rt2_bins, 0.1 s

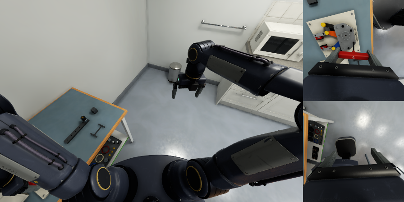R 394 -206 370, 0 0 -100, 0 -100 0, 110. L 116 556 140, 0 1 -100, -72 -69 0, 83. Base. Camera 47 -4 774, 62 -5 -78, -8 -100 0

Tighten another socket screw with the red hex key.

0 128 128 128 128 128 128 0 128 128 129 129 129 162 85 128 128 128
